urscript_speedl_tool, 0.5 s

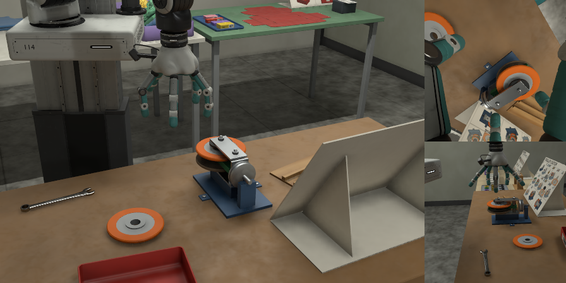R -80 449 1072, 0 100 0, 95 0 32, 129, tips 0 -72 146, 113 -36 129, 42 59 147, -42 59 147, -112 -36 129. Camera 664, 0 45 89, 100 -1 0

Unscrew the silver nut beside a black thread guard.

speedl(in_tool([0.003, 0.058, 0.010, 0.00, 0.00, -0.05]), a=5)
rq_move(90)
set_thumb([0.000, 0.021, 0.000])
set_index([0.000, 0.000, 0.000])
set_middle([-0.014, -0.018, 0.000])
set_ring([0.014, -0.018, 0.000])
set_little([0.000, 0.000, 0.000])
